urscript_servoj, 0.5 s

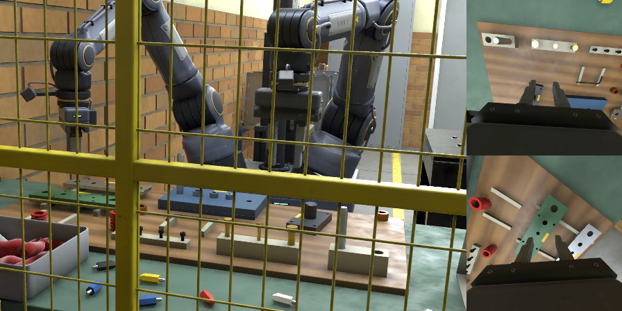R joints 2 26 -9 87 -18 64 49, 493 -327 104, 0 0 -100, -79 -61 0, 44. L joints -12 41 6 64 -23 82 22, 568 129 169, 0 0 -100, 0 -100 0, 34. Torso joints 481. Base. Camera 1566 296 376, -95 -25 -20, -26 96 4
servoj([0.0423, 0.4574, -0.1586, 1.5220, -0.3061, 1.1150, 0.8576]) # right
rq_move(153) # right
servoj([-0.2134, 0.7208, 0.1051, 1.1119, -0.4034, 1.4294, 0.3797]) # left
rq_move(176) # left
set_torso([0.481])
set_base([0.000, 0.000, 0.0000])

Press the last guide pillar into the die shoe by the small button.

servoj([-0.0516, 0.8810, 0.0777, 0.7618, -0.4061, 1.5369, 0.1256]) # left
set_base([0.000, 0.000, 0.0003])
